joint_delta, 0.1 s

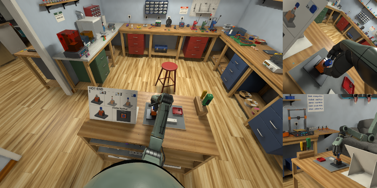R joints 28 23 94 17 -84 -25, 656 -224 130, 0 0 -100, 100 0 0, 43, tips 20 25 148, 31 87 150, 8 87 150, -13 48 77. Torso joints 723. Base. Camera 110 -14 865, 69 -12 -71, -17 -98 0

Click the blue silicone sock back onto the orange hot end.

R500501502500497501502t500498500i500502500m500502500r500500502 B500500500
